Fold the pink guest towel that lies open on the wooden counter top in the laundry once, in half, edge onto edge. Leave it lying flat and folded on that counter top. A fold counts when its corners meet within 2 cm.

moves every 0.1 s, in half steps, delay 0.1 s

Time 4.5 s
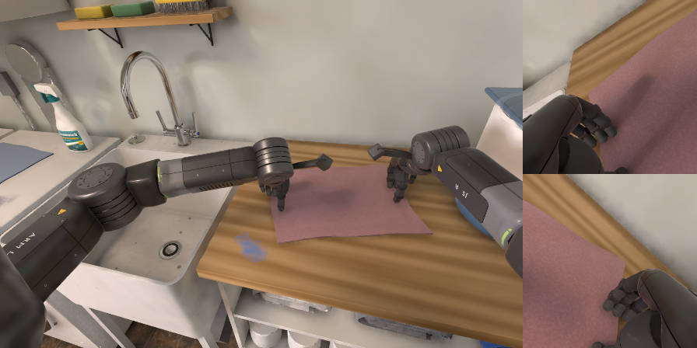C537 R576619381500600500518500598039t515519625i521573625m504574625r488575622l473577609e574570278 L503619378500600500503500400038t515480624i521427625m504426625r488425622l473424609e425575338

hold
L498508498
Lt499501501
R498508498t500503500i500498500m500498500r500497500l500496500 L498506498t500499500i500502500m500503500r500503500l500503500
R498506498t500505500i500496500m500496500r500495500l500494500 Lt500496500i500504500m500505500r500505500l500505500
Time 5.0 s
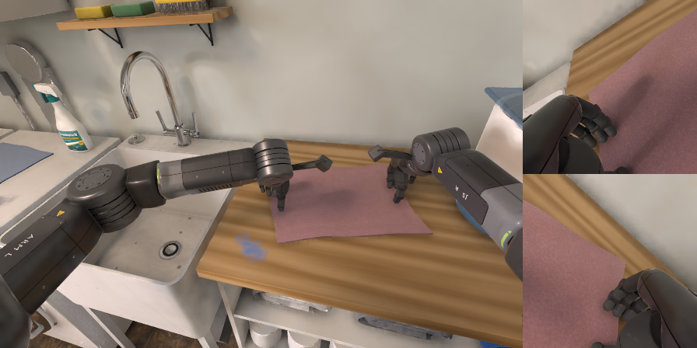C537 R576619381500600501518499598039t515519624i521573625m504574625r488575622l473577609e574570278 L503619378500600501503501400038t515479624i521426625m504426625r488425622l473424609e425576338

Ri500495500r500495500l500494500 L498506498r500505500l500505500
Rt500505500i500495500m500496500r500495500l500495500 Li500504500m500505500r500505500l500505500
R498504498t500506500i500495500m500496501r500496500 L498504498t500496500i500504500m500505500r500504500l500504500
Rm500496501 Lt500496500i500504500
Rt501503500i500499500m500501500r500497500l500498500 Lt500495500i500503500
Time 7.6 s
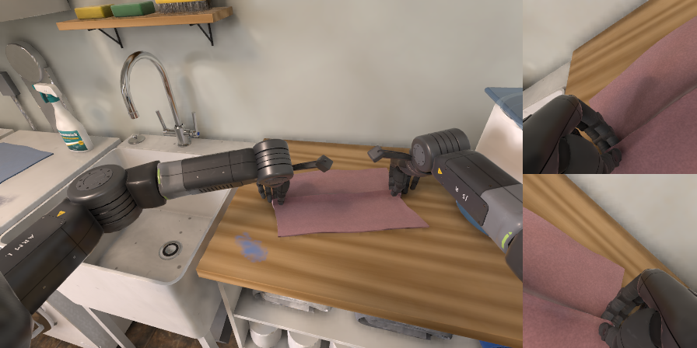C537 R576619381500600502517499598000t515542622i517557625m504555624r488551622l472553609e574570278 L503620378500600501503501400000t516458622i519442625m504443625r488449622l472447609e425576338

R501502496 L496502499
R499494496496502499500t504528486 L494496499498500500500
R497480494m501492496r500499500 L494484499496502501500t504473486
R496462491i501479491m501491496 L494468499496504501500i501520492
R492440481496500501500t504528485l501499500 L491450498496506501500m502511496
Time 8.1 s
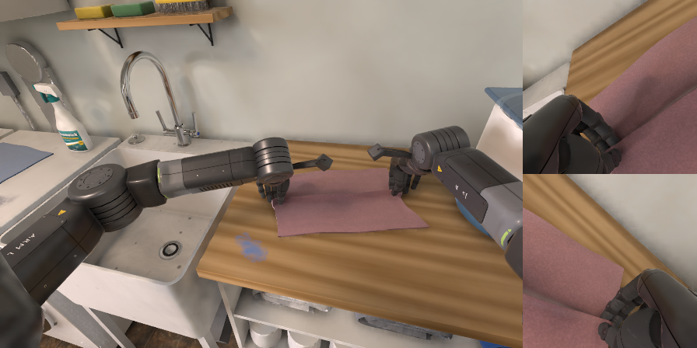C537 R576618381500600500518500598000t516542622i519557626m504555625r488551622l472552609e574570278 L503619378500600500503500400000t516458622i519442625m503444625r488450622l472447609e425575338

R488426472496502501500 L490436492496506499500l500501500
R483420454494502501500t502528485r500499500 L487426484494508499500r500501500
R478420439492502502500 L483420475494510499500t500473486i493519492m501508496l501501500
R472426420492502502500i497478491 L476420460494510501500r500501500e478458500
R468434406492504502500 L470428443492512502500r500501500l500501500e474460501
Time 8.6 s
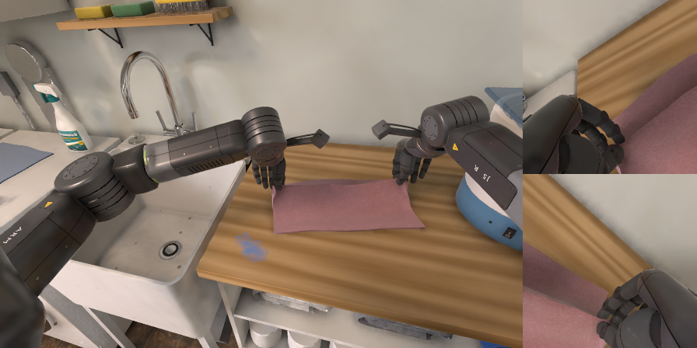C537 R574604374499600497519503598000t518543623i523557626m505554624r488549622l473551609e576562272 L502606377500600496497496400000t520457622i527443625m504448624r488450622l472448609e423568339

R465446395490504502500 L468438429492512502500i494521491e470466502
R464456391490502502500t503529485m500492497l500499500 L466450421492512502500t500473485l500501500e463458499
R462468389490502502500i501478490 L465464415492512502500r500501500e456450496
R462474389490502502500r500499500 L465472413490512502500t499472485i491519492e458444492
R462480389490502502500t503530484i500477490m501492496l500499500 L464480411490510502500e460450492
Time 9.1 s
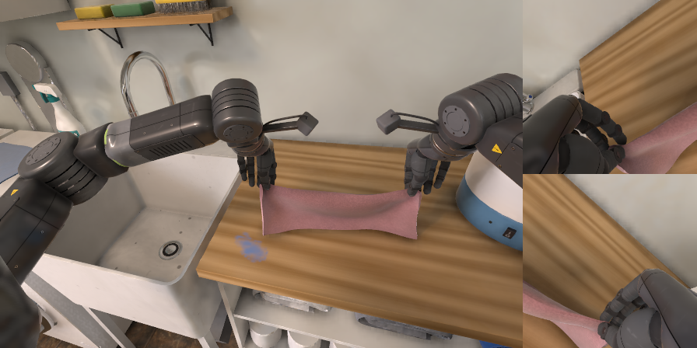C537 R567591350498600491522509597000t516543623i518557626m503553624r488549622l473551609e583558255 L495591361498600491488491401000t521457622i529444626m505450624r488451622l472449609e414558338

R463484393492502502500 L467486415492510502500m500507497
R467490405492502502500m501493496 L471492424492510502500i492520491l500501500
R472492418492502502500 L475494436494508501500r500501500e481484496
R477494435 L480496449494506501500t501472485i495522491
R480496449494502501500e503502471 L484498458i501523490
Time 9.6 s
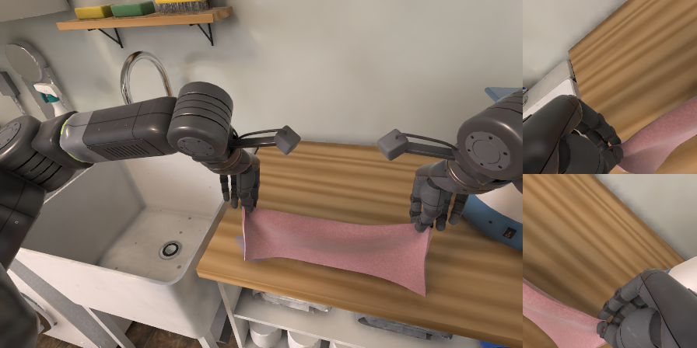C537 R559587323497599485524516596000t518543623i522557626m503552624r488548622l473550609e586561240 L487587340496599485479484404000t519457622i518442626m505451623r488452622l472450609e406550337

R485498464 L488498470496504501500
R490498480 L490498482t498471485i497523490
R494498489 L494498491m500505497
Lt497471484
hold
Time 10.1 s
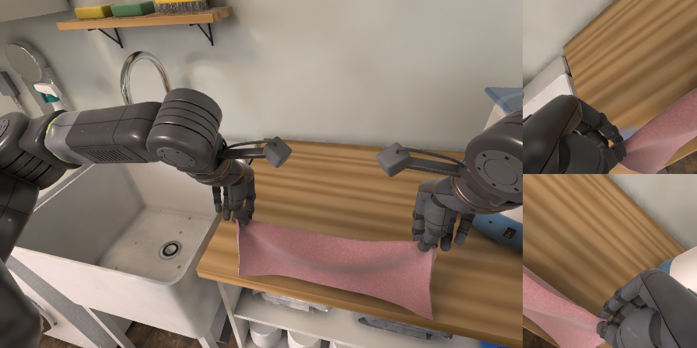C537 R556587315497598482525518595000t518543623i522557626m504552624r488548622l473550609e587562235 L485587333495598483476482405000t523456623i525442627m505454623r488453622l472451609e405549337

hold
hold
hold
hold
hold
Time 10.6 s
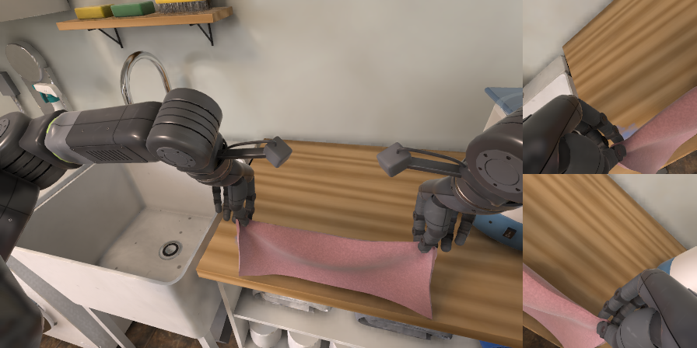C537 R556587315497598482524518595000t518543623i522557626m504552624r488548622l473550609e587562235 L485587333495598483476482405000t523456623i525442627m505454622r488453622l472451609e405549337

hold
R500504508 L499504506
R503512518 L503512518
R510522541 L510522541
R516528560498500500500 L516528562498500498500
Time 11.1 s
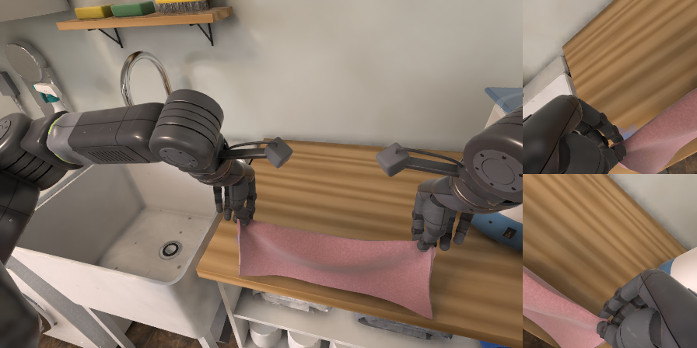C537 R557588317497598482524518595000t518543623i522557626m504552624r488548622l473550609e587562236 L485588334495598483476482405000t523456623i525442627m505454622r488453622l472451609e405550337

R522530579 L520530580
R521530588 L521530588
R521532590e486490562 L523532589500500500500e521524504
R521534588500500500500 L523534589e525524503
R523536585 L521536588500500500500e529524503
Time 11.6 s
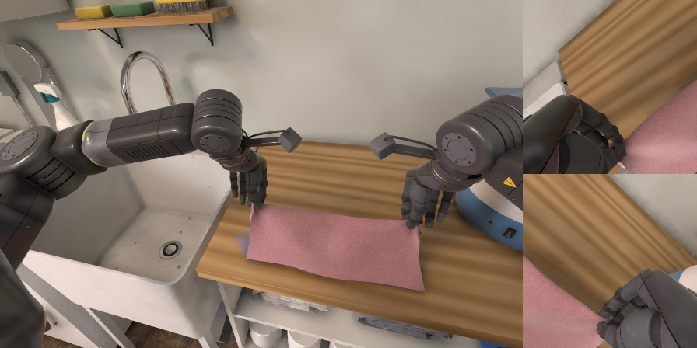C537 R562596335496598480524520595000t518543623i522557626m504552624r488548622l473550609e585560249 L490596353495598481476480405000t523456623i525442627m505454622r488453622l472451609e408557339

R521540586 L521540586e531530502
R521544588 L521544586e537532501
R520546584502500500500 L520548584e540532498
R519546576 L519548576500502500500
R515542566500500502500 L517544566
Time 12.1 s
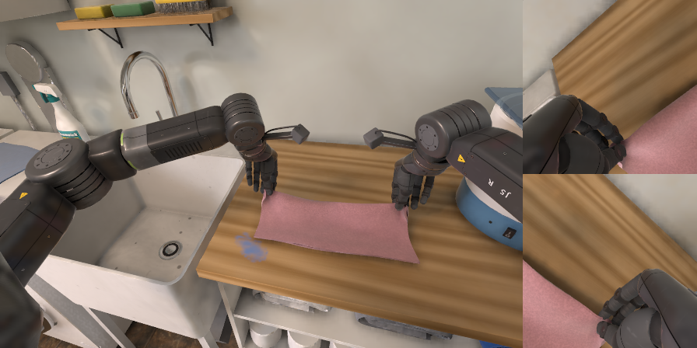C537 R567606357495598480524521595000t518543623i522557626m504552624r488548622l473550609e579561266 L496606375495598480476479405000t523456623i525442627m505454622r488453622l472451609e416563339

R512536553 L512536553
R510528541 L508528541
R505518527 L505518527
R501510516 L503512516
R499502506
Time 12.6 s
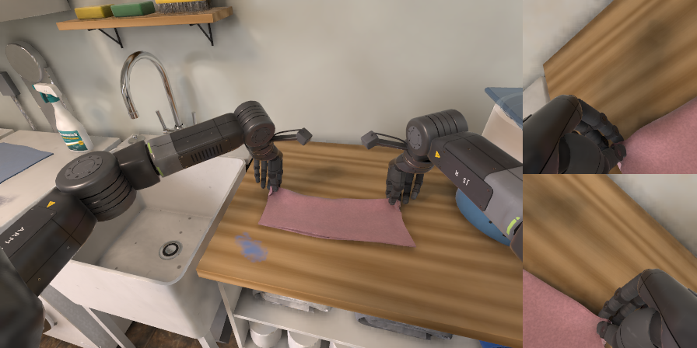C537 R570615369494598479524522595000t518543623i522557626m504552624r488548622l473550609e573565277 L499615387495598479475479405000t523456623i525442627m505454622r488453622l472451609e424569338

hold
R498498498
hold
hold
R498498500504500497500t501526486i498479491m501495497r500501500l499502501 L498498500504500497500t496475487i495520491m499501499r500498500l500499500
R498496502509500496500t499510495i499492496m501503499r499508500l498508501 L500498502509498496500t494491495i496509495m499492501r500493500l499495500
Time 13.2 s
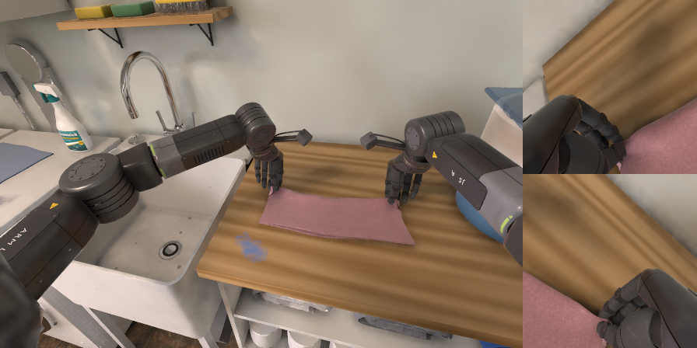C537 R571616371494598480524521595000t518543623i522557626m504552624r488548622l473550609e573565278 L500616388495598480475479405000t523456623i525442627m505454622r488453622l472451609e425570338

R501494506515502495500t497490501i499506499m500513501r500515500l499515501 L499496506513498495500t493511500i497496498m499488501r500483500l498482501
R502494510517502495500t497483502i499510499m500513501r500519501l500517500 L500494510517498495500t493518502i498492499m500484503r500479502l500482500
R503496514517500495500t497481502i499509499m500514501r500511500l501509499 L501496514517500495500t493520502i498491499m500483502r500487500
R501498516517500495500t499489501i500506500m500506501r500506499l501506499 L503500514517500495500t497511501i499494500m500488501l502494499
R501502514518500497500t500497500i500502500m500502500 L501502514516500497500t499503500m500495501
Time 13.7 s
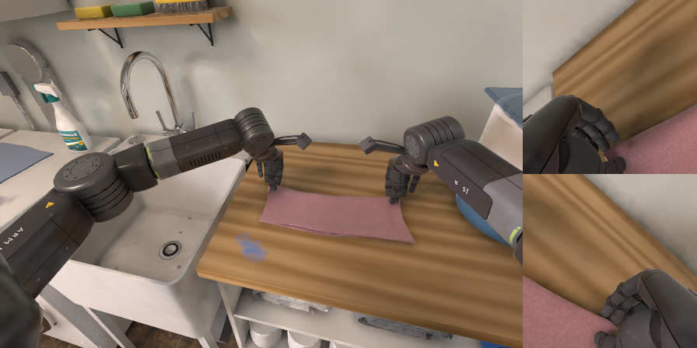C537 R572616373498600491525510596023t515529624i521566625m504566625r487567622l472567610e575566275 L500616391498600491476490403021t516472624i521434625m504437625r488432623l472432609e422570339

R500504512514500497500r500501500 L500502512514500497500l500499500
R500506508508500498500i500499500 L500504508
R499506504 L499508504504500497500m500501500
L498506502
L498500500
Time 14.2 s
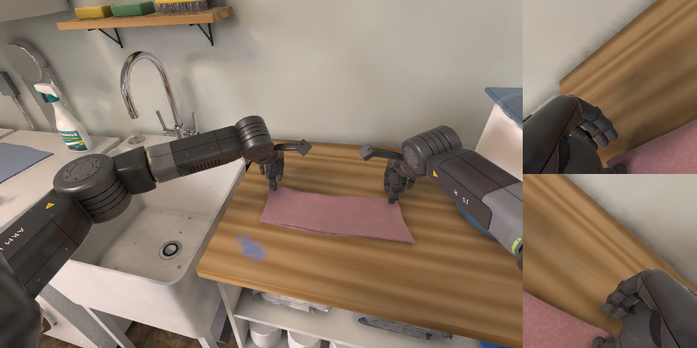C537 R572617377500600500525500597028t515525624i521567625m504568625r487568622l472570609e576568274 L501617394500600499476499403028t515475624i521432625m504432625r488432622l472430609e421571339

R498488498t500501500 L498488498t500499500
R497478496 L497476496
R497456493 L496458491e502474498
R493438485 L493440483e495464497
R487420466 L487422466e485454497
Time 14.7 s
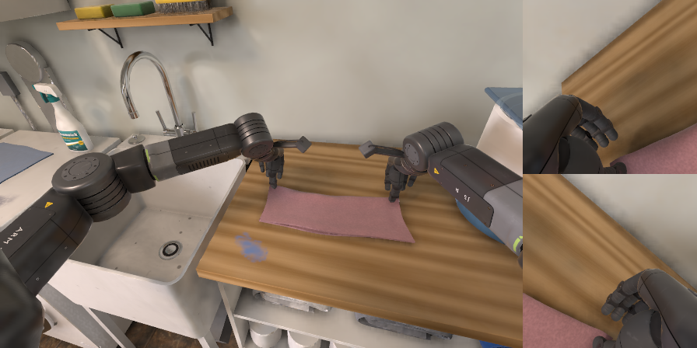C537 R572614376500600500525501597027t515526625i521567625m504568625r487568622l472570609e576567274 L501614394501600500476500403027t515474624i521432625m504432625r488432622l472430609e421569339

R481414447 L483414446
R478418427 L480418427
R475426415e522474435 L475426415
R473438405e523480430 L471440406
R471448402e522488426 L473450401
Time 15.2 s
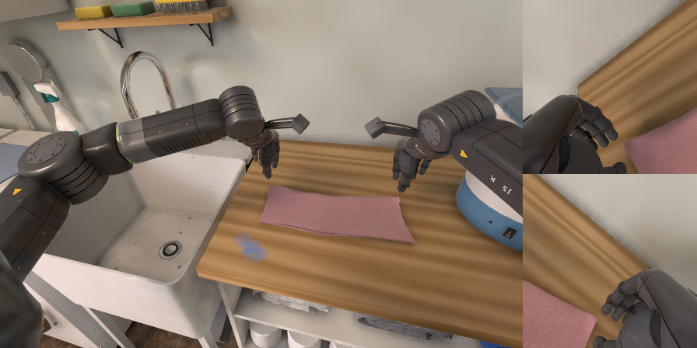C537 R569596363500600500525500597027t515526625i521567625m504568625r487568622l472570609e580560263 L498596381501600500476500403027t515474624i521432625m504432625r488432622l472430609e414558339

R472462408 L474462407
R476470419 L478470419
R482480440 L482480440
R486488462 L486488462
R493494483 L492494481
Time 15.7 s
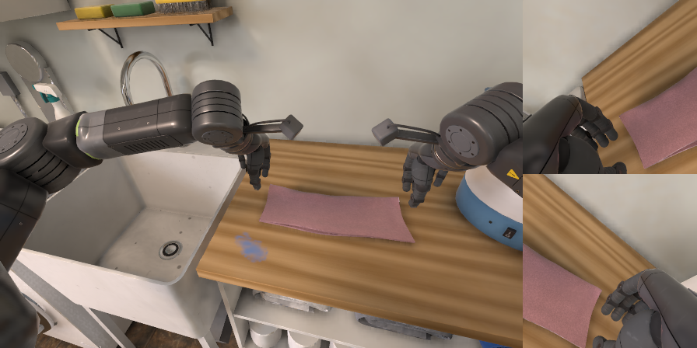C537 R563587342500600500525500597027t515526625i521567625m504568625r487568622l472570609e585559247 L493587360501600500476501403027t515474624i521432625m504432625r488432622l472430609e407551338

hold
R498498498500500500500
hold
hold
hold
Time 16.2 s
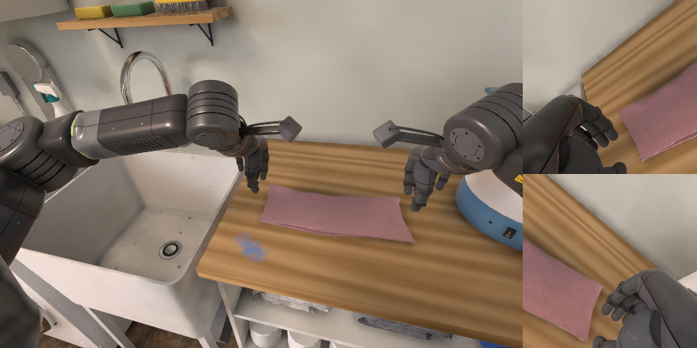C537 R563587340500600500525500597027t515526625i521567625m504568625r487568622l472570609e585559246 L492587358501600500476500403027t515474624i521432625m504432625r488432622l472430609e406551337

hold
hold
hold
hold
hold
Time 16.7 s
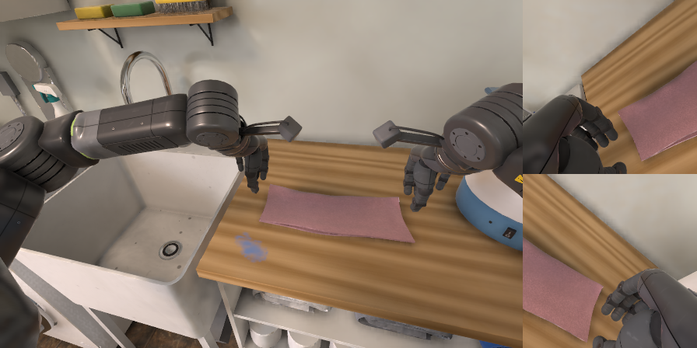C537 R563587340500600500525500597027t515526625i521567625m504568625r487568622l472570609e585559246 L492587358501600500476500403027t515474624i521432625m504432625r488432622l472430609e407551337

done
